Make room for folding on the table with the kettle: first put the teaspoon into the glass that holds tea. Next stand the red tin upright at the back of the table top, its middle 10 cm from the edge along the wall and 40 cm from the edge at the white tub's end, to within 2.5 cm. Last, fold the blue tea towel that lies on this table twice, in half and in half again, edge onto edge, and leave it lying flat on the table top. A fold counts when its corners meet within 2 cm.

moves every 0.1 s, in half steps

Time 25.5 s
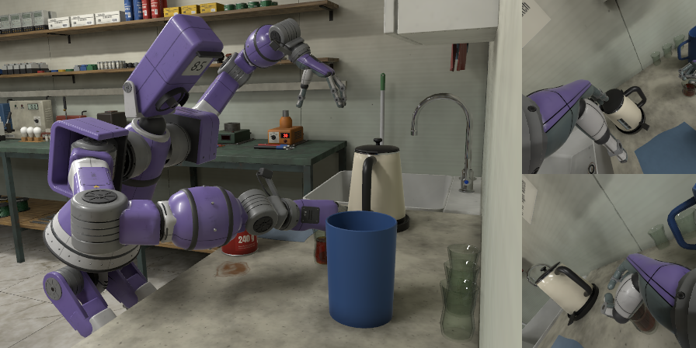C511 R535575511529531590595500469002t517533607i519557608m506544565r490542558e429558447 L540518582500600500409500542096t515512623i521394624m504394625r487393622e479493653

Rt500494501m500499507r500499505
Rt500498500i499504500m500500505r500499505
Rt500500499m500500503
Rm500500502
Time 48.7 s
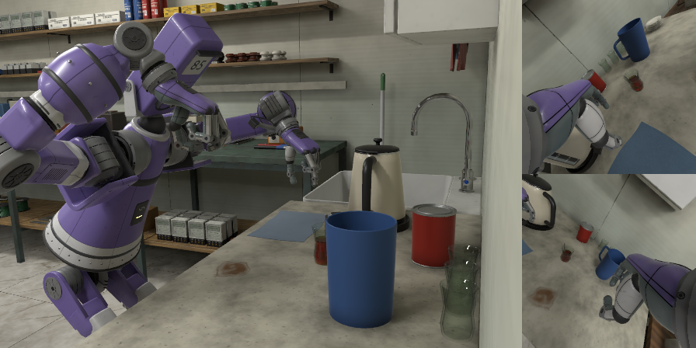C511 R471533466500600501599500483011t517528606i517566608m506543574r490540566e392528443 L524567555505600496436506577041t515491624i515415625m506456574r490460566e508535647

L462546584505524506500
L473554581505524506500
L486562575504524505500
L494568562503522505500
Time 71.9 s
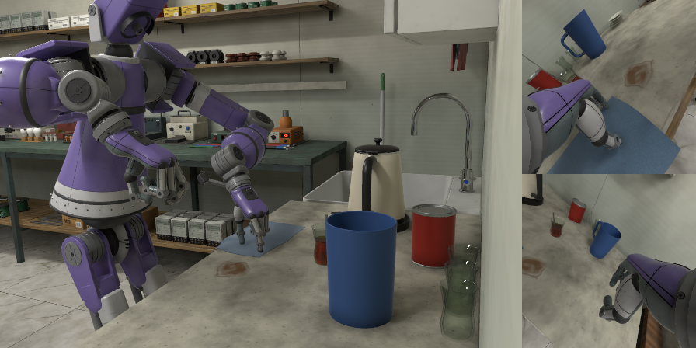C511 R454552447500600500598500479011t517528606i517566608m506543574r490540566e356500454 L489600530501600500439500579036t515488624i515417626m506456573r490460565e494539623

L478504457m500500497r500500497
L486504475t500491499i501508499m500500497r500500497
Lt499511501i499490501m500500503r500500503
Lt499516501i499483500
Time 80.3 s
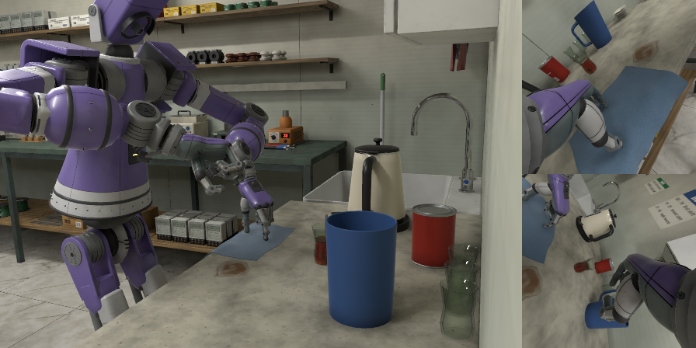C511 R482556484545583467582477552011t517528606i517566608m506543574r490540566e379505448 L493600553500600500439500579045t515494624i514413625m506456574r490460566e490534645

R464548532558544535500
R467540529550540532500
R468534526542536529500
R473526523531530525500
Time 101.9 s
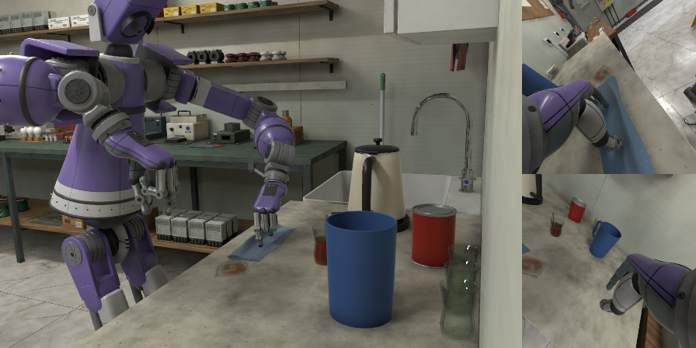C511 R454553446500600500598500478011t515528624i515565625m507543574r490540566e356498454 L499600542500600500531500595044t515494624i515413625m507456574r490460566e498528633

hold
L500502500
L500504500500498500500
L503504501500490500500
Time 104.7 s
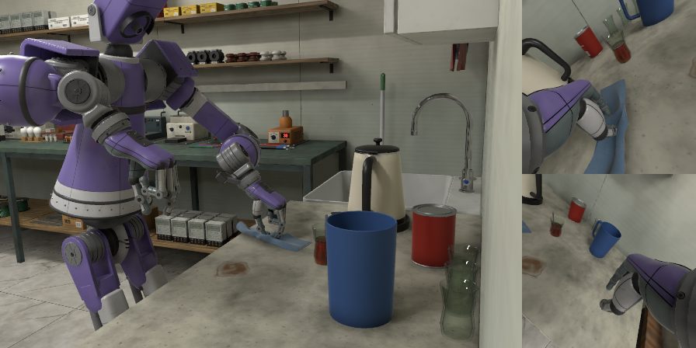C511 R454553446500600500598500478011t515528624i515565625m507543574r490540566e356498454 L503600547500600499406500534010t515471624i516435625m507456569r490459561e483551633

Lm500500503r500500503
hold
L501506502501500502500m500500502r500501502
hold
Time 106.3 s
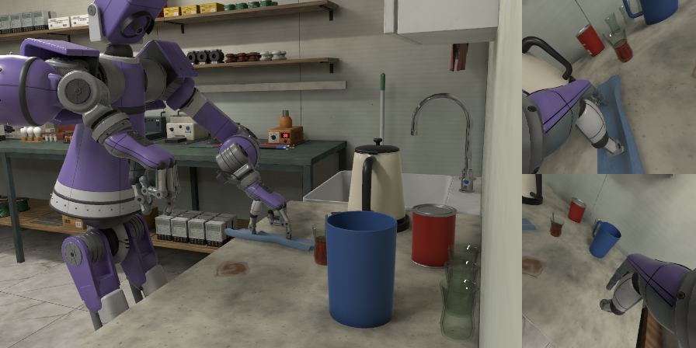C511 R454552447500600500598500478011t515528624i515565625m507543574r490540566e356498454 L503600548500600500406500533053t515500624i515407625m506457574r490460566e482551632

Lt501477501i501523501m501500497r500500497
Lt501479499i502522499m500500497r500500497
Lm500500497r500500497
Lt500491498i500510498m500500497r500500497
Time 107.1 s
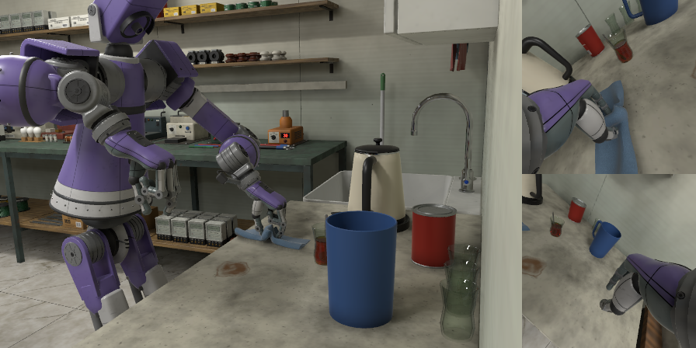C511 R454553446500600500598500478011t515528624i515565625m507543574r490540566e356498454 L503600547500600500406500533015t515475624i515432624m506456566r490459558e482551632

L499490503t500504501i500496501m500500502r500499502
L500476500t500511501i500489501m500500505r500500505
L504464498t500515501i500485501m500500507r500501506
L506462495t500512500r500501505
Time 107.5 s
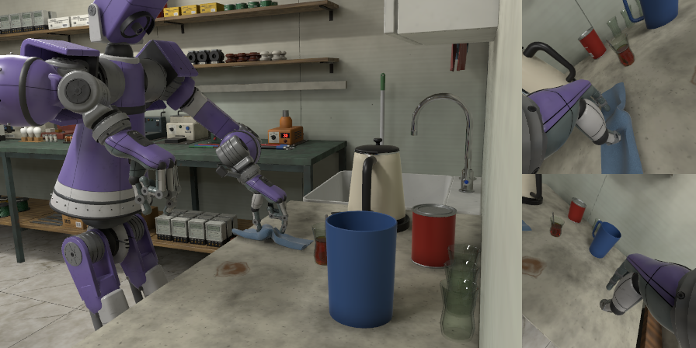C511 R454552446500600500598500478011t515528624i515565625m507543574r490540566e356498454 L503595548500600500406500533034t515487625i515419626m506456572r490460564e483550632

R500500500 L513462494m500500503
L515466493
L511480495
hold
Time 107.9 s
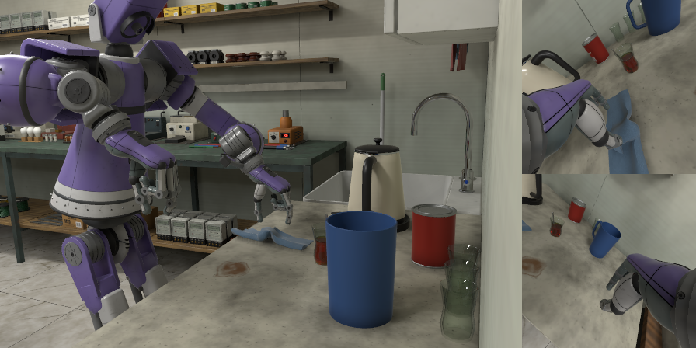C511 R454552446500600500598500478011t515528624i515565625m507543574r490540566e356498454 L505589546500600500406500533039t515491624i515416626m506456574r490460566e486548630

hold
hold
L509502496500504500500t500493500i500505500
L520504491500508500500t500487500i500511500
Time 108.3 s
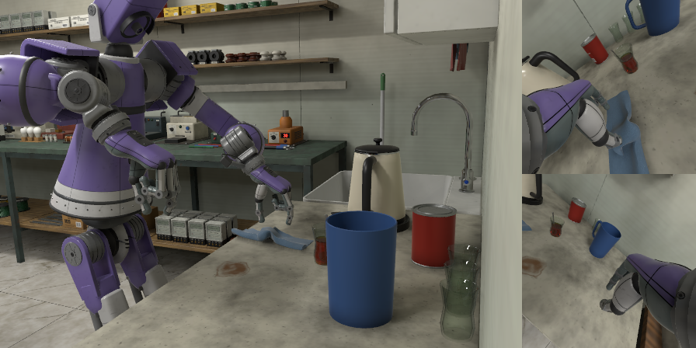C511 R454552447500600500598500478011t515528624i515565625m507543574r490540566e356498454 L507589546500600500406500535034t515487625i515419626m506456574r490460566e486548630

L526506486500510500500t500487500i500511500
L527508483500510500500t500490500i500512500
L527506483499512498500t500491500i500513500e511488495
L528506485499512498500t500490500i500506500
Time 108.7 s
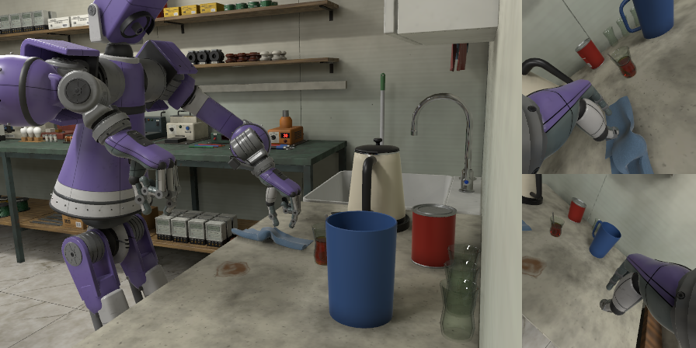C511 R454552446500600500598500478011t515528624i515565625m507543574r490540566e356498454 L512591542500600500410500543013t515473625i515435626m506456574r490460566e488546629

L528508485500512500500t500496500i500506500
L526510486500510500500t500496500
L523512487500510500500t500497499i500506499
L517514490500508500500t501489497i502512496m500500497r500500498
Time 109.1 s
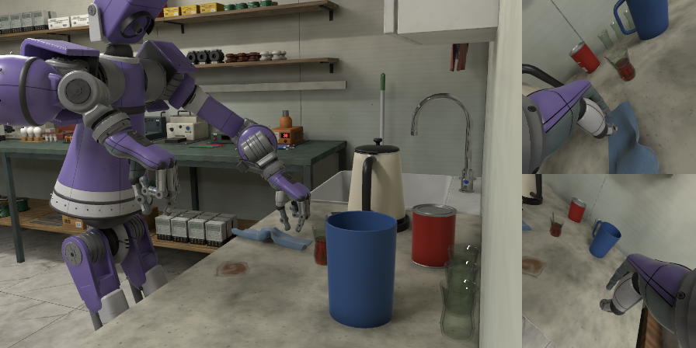C511 R454552446500600500598500478011t515528624i515565625m507543574r490540566e356498454 L518593539500600501413500549004t515467624i516441625m506456574r490460566e489545627

L512518492t500499500i500499500m499500500r500500501
L506520495499502498500i499496501m500500501r500500501
L502522499r500500501
L500520500
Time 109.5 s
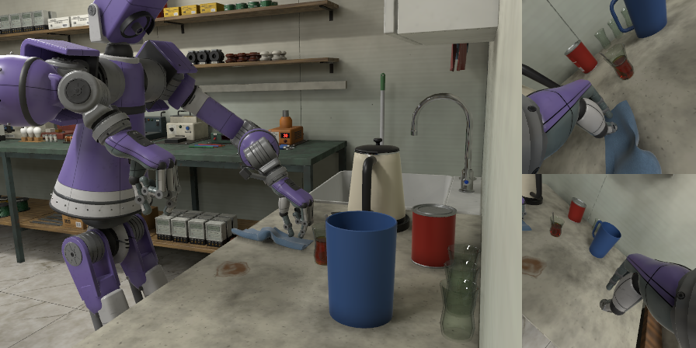C511 R454552446500600500598500478011t515528624i515565625m507543574r490540566e356498454 L519597539501600500414500550004t515467624i516440625m506456574r490460566e488546626

L500520500i500499500
L500518500
hold
hold
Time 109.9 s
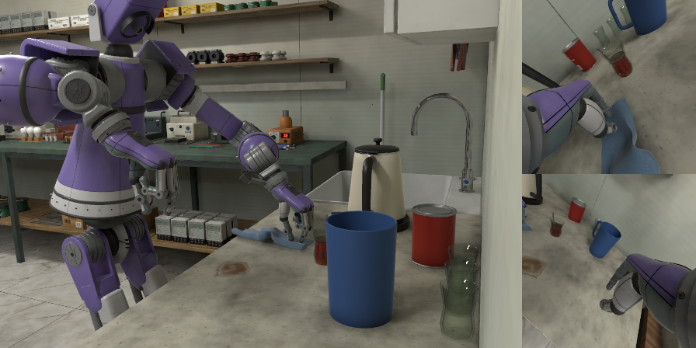C511 R454552446500600500598500478011t515528624i515565625m507543574r490540566e356497454 L519599538501600500414501550004t515467624i516440625m506456574r490460566e487547626

L500502500
hold
hold
Li500498501
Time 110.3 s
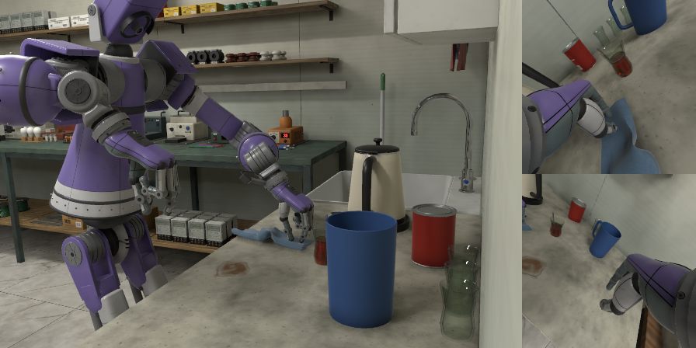C511 R454552447500600500598500478011t515528624i515565625m507543574r490540566e356498454 L519600538501600500414501550004t515467624i516440625m506456574r490460566e487547626

L498502501
L486502509
L475502518501498502500i499498500
L467502524
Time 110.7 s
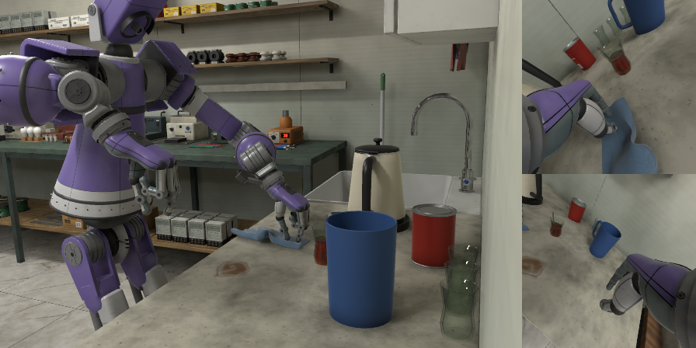C511 R454553446500600500598500478011t515528624i515565625m507543574r490540566e356498454 L517599540501600500413501550005t515467624i516438626m506456574r490460566e487548628

L463502526501496502500
L461502525i500501500
L459502526500496500500
L460502527500496500500
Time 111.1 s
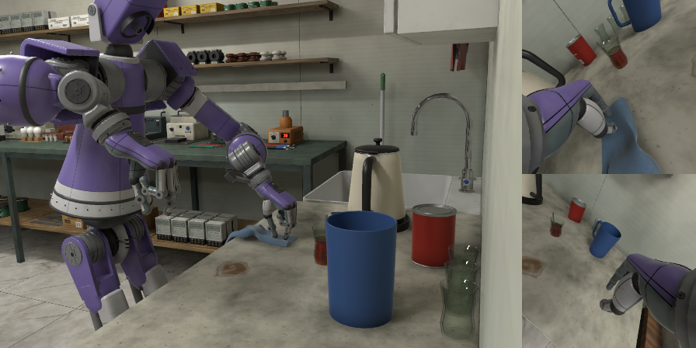C511 R454553446500600500598500478011t515528624i515565625m507543574r490540566e356498454 L509599545501600500412500548005t515467624i515438626m506456574r490460566e484549633

L462502527501496502500
L463502526501496502500
L461502525
L462502527501496502500
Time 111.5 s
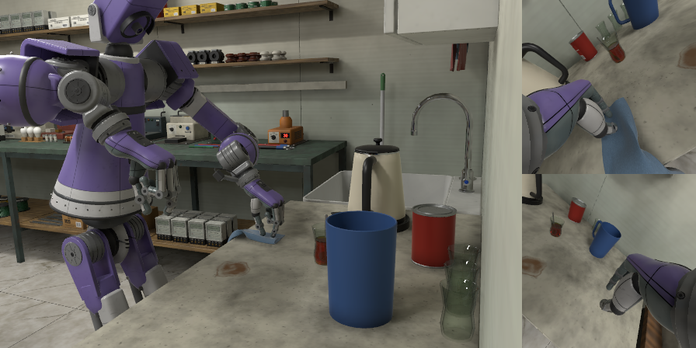C511 R454553446500600500598500478011t515528624i515565625m507543574r490540566e356498454 L500599551500600500411500546005t515467624i515439626m506456574r490460566e481550638

L463502524
L464502523i500501499
L470502521500498500500
L482502513
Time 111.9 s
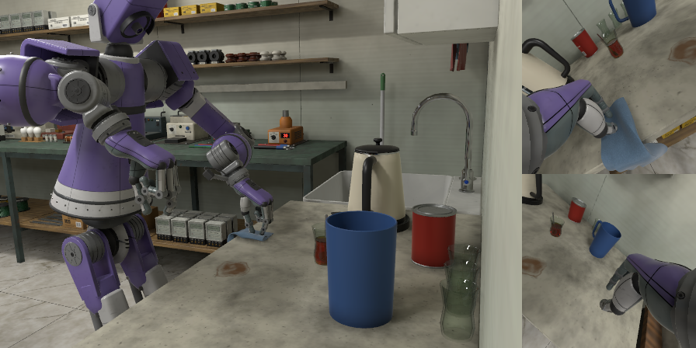C511 R454553446500600500598500478011t515528624i515565625m507543574r490540566e356498454 L494599555500600500410500544004t515467624i516440625m506456574r490460566e478551642

hold
hold
Li500500501
hold
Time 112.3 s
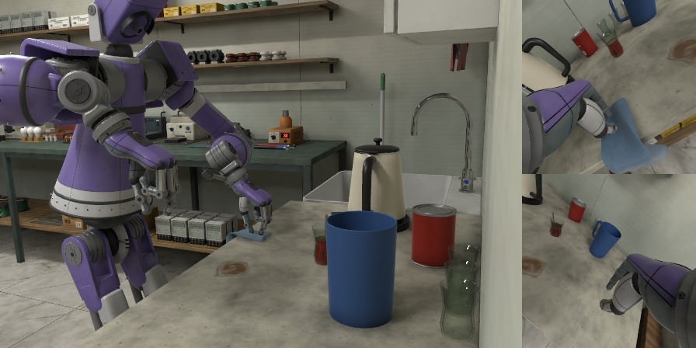C511 R454552446500600500598500478011t515528624i515565625m507543574r490540566e356498454 L493599556500600500410500544004t515467624i516440625m506456574r490460566e477551643

hold
Lt499500500i499499500
hold
hold
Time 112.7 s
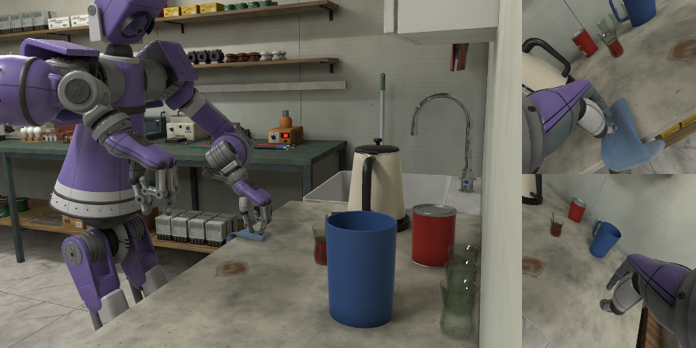C511 R454553446500600500598500478011t515528624i515565625m507543574r490540566e356498454 L493599556500600500410500544004t515467624i516440625m506456574r490460566e477551643

hold
Lt501500500i499498500
hold
hold
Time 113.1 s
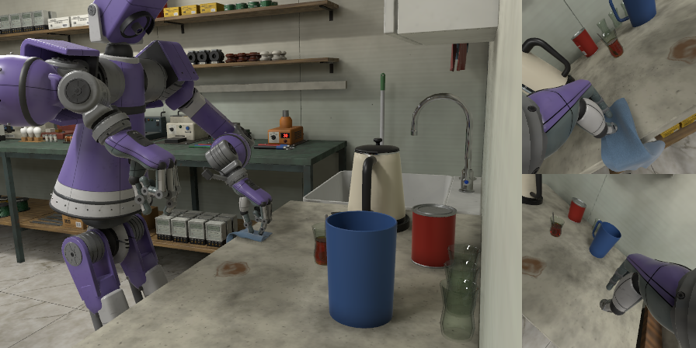C511 R454552447500600500598500478011t515528624i515565625m507543574r490540566e356498454 L493599556500600500410500544004t515467624i516440625m506456574r490460566e477551643

hold
hold
hold
hold
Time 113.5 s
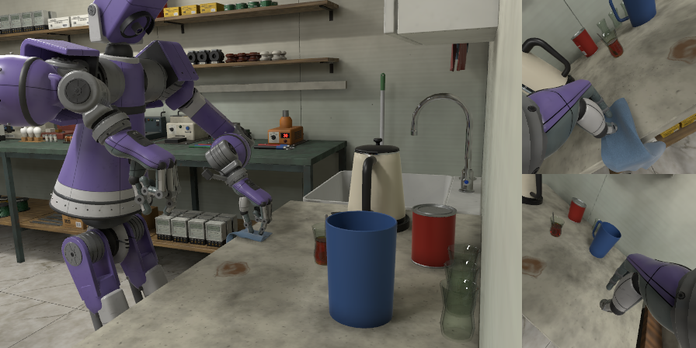C511 R454552447500600500598500478011t515528624i515565625m507543574r490540566e356498454 L493599556500600500410500544004t515467624i516439625m506456574r490460566e477551643

Li499498501
Lt499500500
hold
hold
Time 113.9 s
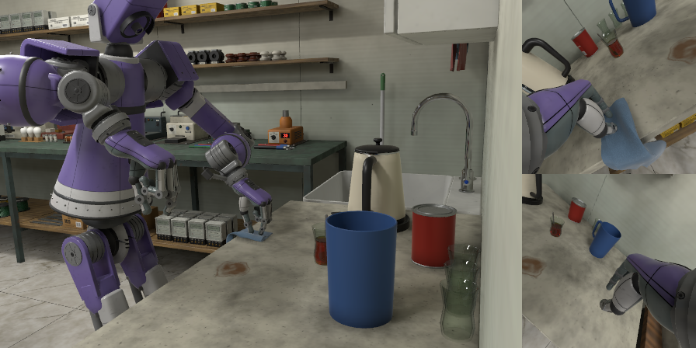C511 R454552446500600500598500478011t515528624i515565625m507543574r490540566e356498454 L493599556500600500410500544005t515467624i515439626m506456574r490460566e477551643

hold
hold
hold
hold
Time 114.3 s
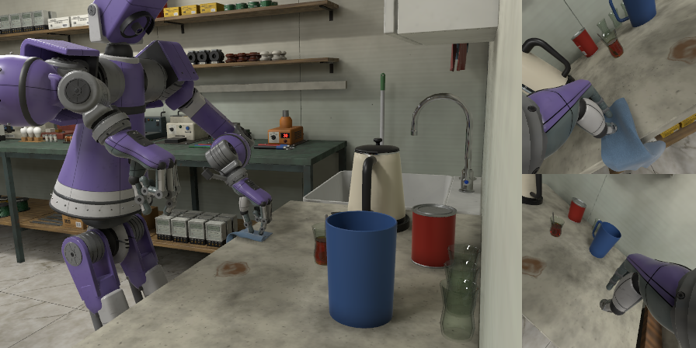C511 R454552447500600500598500478011t515528624i515565625m507543574r490540566e356498454 L493599556500600500410500544005t515467624i515439626m506456574r490460566e477551643

L502502499
L513502494
L524502489
L531502486t501500500
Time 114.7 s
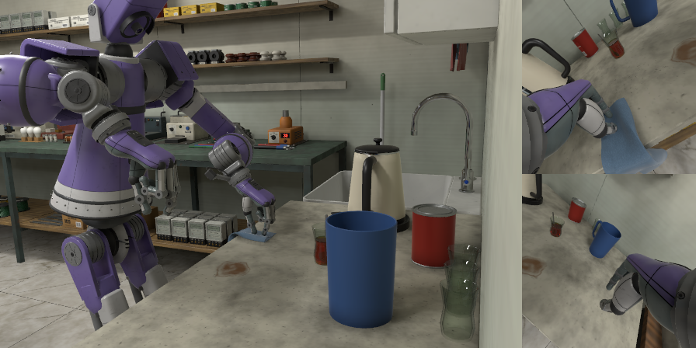C511 R454552447500600500598500478011t515528624i515565625m507543574r490540566e356498454 L496599554500600500410500544004t515467624i515439626m506456574r490460566e478551642

L533502485i500499500
L532502483
L532500483
L533500485500498500500i499497500
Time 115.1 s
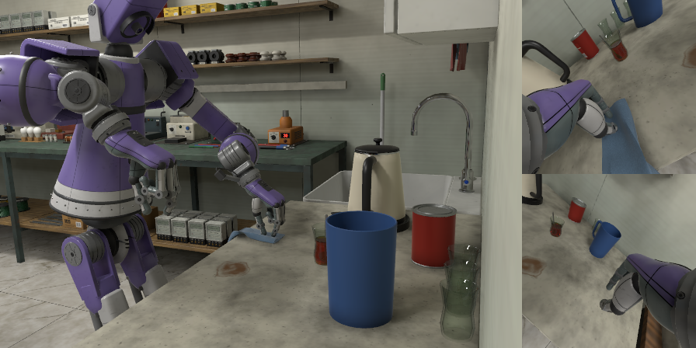C511 R454552447500600500598500478011t515528624i515565625m507543574r490540566e356498454 L503599551500600500410500544004t515468625i516440625m506456574r490460566e480551639

L534500484
L532500483
L532502483
L530502484
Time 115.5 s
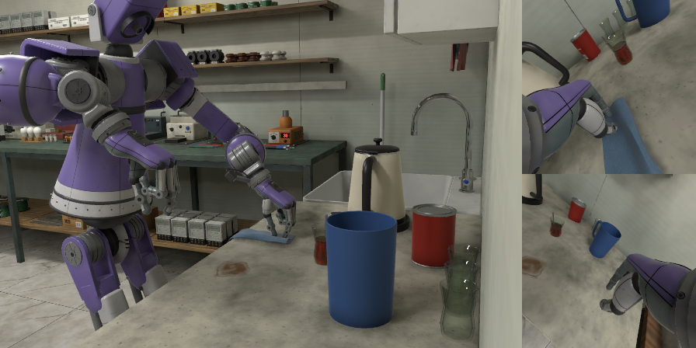C511 R454552447500600500598500478011t515528624i515565625m507543574r490540566e356498454 L509600548499600500410500543005t515467624i515439625m506456574r490460566e482550635

L531500486
L533502485i499498501
L533502485
L533502485
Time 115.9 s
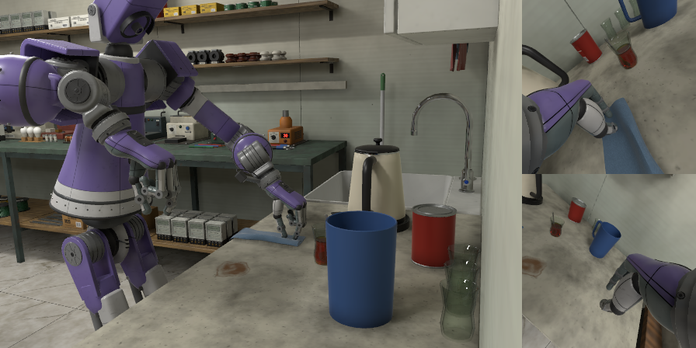C511 R454552446500600500598500478011t515528624i515565625m507543574r490540566e356497454 L516599545500600500410500543005t515467624i515439625m506456574r490460566e484550631

L533502485
L530502484
L530502484
L527502487
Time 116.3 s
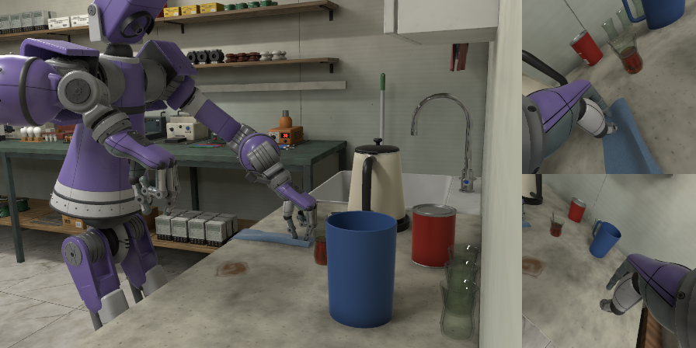C511 R454552447500600500598500478011t515528624i515565625m507543574r490540566e356498454 L522599542500600500410500543005t515467624i515439625m506456574r490460566e486549627

L522502490
L513502494
hold
hold
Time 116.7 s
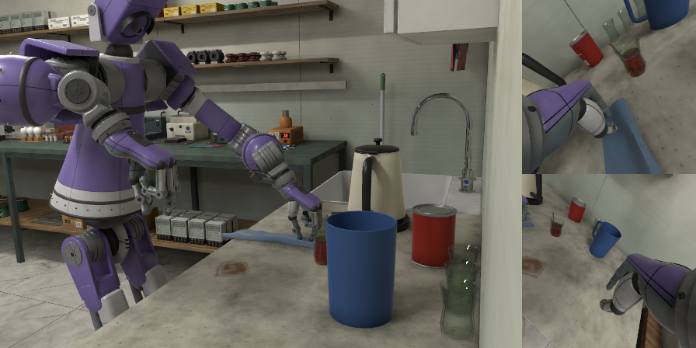C511 R454552447500600500598500478011t515528624i515565625m507543574r490540566e356498454 L525599540500600500410500543005t515467624i515439625m506456574r490460566e486549625

hold
hold
hold
L500496500
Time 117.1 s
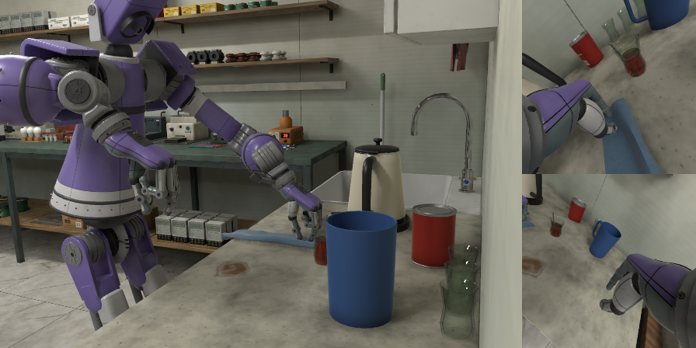C511 R454552447500600500598500478011t515528624i515565625m507543574r490540566e356498454 L525599540500600500410500543005t515467624i515439625m506456574r490460566e486549625

L496480502497500497500t500506500i499492500
L490462507495502494500t500512500i499485500
L470454516490504489500t500516500i500484500
L450460525487506486500t499517500i500485500
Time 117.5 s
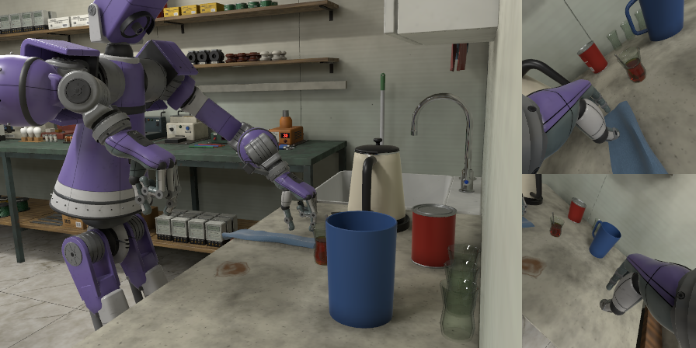C511 R454552446500600500598500478011t515528624i515565625m507543574r490540566e356497454 L522593541504600496410505544023t515478625i515425626m506456574r490460566e486548629

L430478535484506485500t499513500i500490500
L418496538484506485500t500508500
L413506540485506487500e455508569
L411508541485506487500e452504568
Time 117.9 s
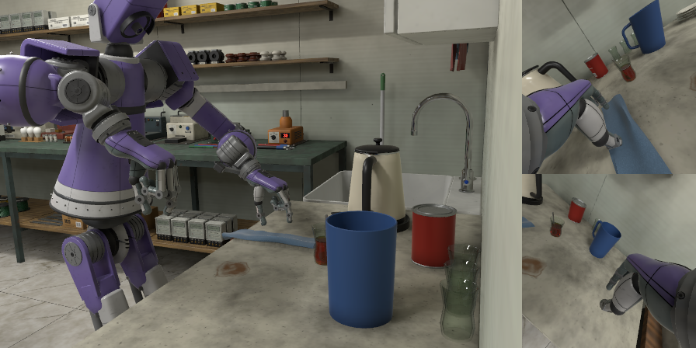C511 R454552446500600500598500478011t515528624i515565625m507543574r490540566e356498454 L505590550516597483414522547040t515491625i515415626m506456574r490460566e478550644

L415506539485504487500e448504564
L413508540485504487500e444504559
L413506540486506484500e443500557
L413510540486506484500e440498556
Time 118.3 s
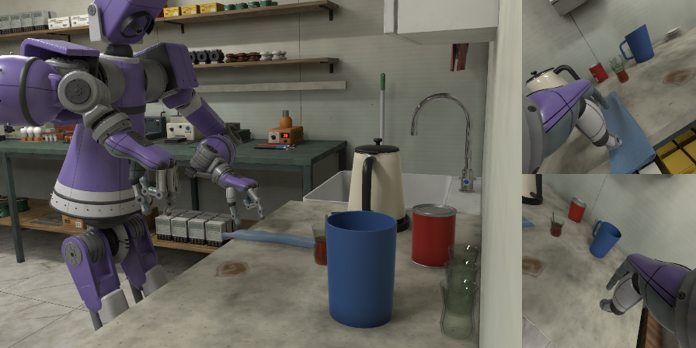C511 R454553447500600500598500478011t515528624i515565625m507543574r490540566e356498454 L489591557524593473418534547041t515491625i515415626m506456574r490460566e466551657

L423520538483504482500e439498548
L434534533481504478500
L456548520481502473500
L477560508482502471500
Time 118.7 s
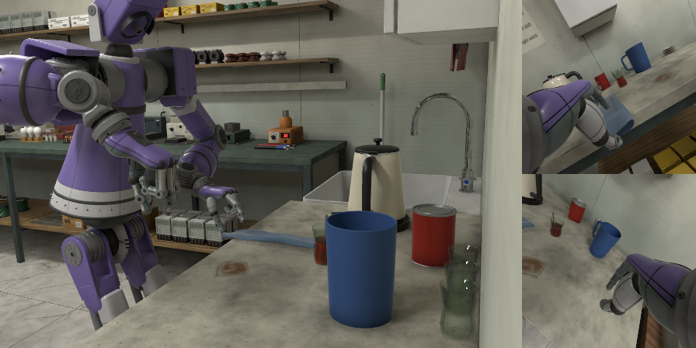C511 R454552447500600500598500478011t515528624i515565625m507543574r490540566e356498454 L476597563537584461426552543041t515491625i515415626m506456574r490460566e454551665

L503552497486502475500
L524534489491502485500
L536514483497500493500
L537504485
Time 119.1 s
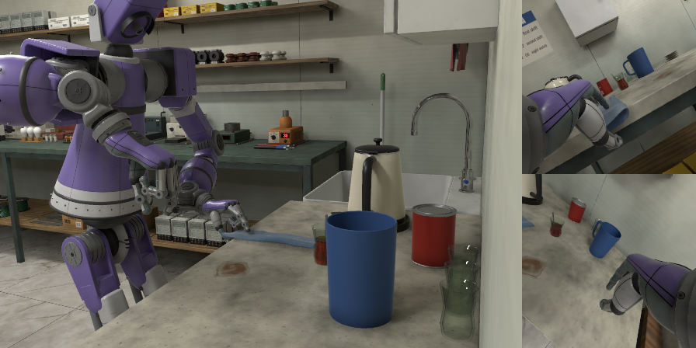C511 R454552447500600500598500478011t515528624i515565625m507543574r490540566e356498454 L481604560547576455434564539041t515491625i515415626m506456574r490460566e452555662

L524500489
L509500496500500500500
R500500500
hold
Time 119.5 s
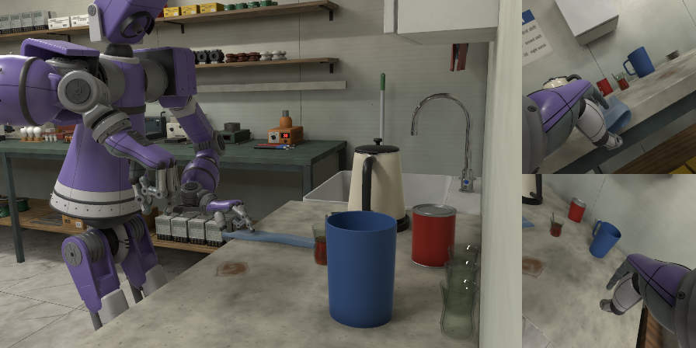C511 R454552446500600500598500478011t515528624i515565625m507543574r490540566e356498454 L483604559547576455434564539041t515491625i515415626m506456574r490460566e453556661

Lt500496500i500501500
L496498502t500494500i500503500
L495496503
L493496503t500496500i500503500
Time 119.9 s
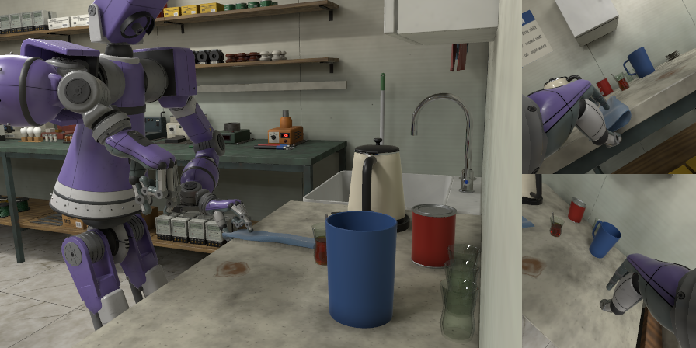C511 R454552446500600500598500478011t515528624i515565625m507543574r490540566e356498454 L483604560547576455434564539035t515487625i515417626m506456574r490460566e452556661

L493496503t500497500i500504500
L493496503t500497500i500504500
L495496503t500497500i500505500
L495496503t500496500i500506500
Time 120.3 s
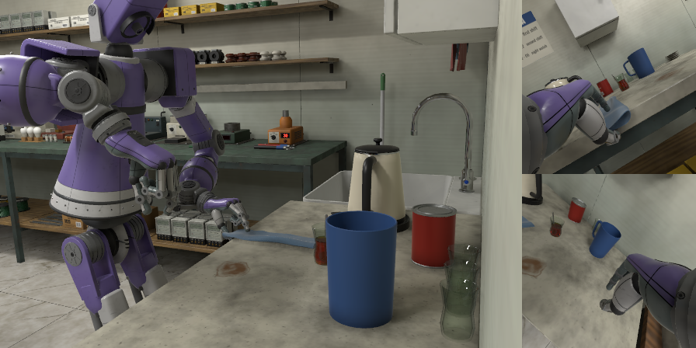C511 R454552446500600500598500478011t515528624i515565625m507543574r490540566e356498454 L481603560547576455434564539028t515482625i515423626m506456574r490460566e452555662

L495496503t500496500i500506500
L493498503t500496500i500507500
L493498503t500496500i500507500
L495496503t500495500i500507500e505496502
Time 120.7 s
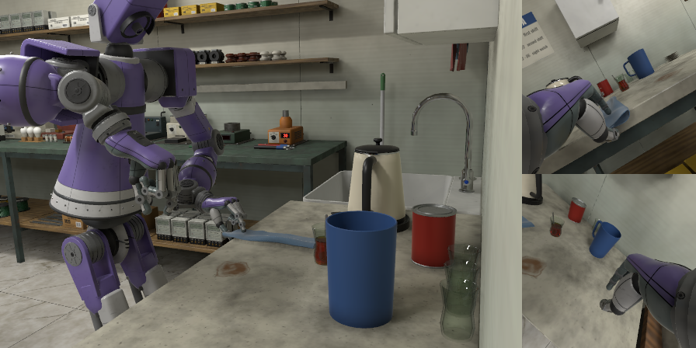C511 R454552446500600500598500478011t515528624i515565625m507543574r490540566e356498454 L480602561547576455434564539019t515478625i515431626m506456574r490460566e451555662

L495494503t500495500i500507500
L495496503t500495500i501507500
L493498503t500495500i501507500
L493496503t500494500i501507500
